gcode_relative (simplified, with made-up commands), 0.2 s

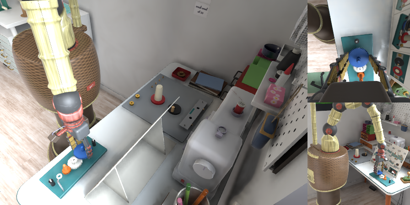R 409 -291 812, 0 0 -100, 99 -13 0, 69. Base. Camera 820 -559 1542, -29 64 -71, 87 49 8

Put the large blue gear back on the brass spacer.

G91 G1 X-0.3 Y0.7 Z-5.1 A0.0 B0.0 C0.0 S59.9
